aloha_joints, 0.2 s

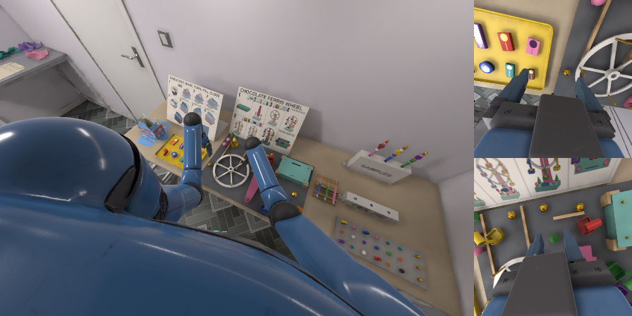R joints -41 36 55 -21 -71 46, 614 152 83, 49 -2 -87, -2 -100 0, 42. L joints 29 17 97 0 -114 -29, 471 431 109, 0 0 -100, 0 -100 0, 94. Torso joints 710. Base. Camera 94 32 823, 49 24 -84, 44 -90 0
[0.501, 0.295, 1.693, -0.001, -1.987, -0.501, 1.00, -0.718, 0.635, 0.968, -0.362, -1.233, 0.798, 0.44, 0.710, 0.000, 0.000, 0.000]

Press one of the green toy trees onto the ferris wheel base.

[0.501, 0.294, 1.693, 0.000, -1.988, -0.501, 1.00, -0.719, 0.634, 0.955, -0.363, -1.208, 0.799, 0.44, 0.710, 0.000, 0.000, 0.000]
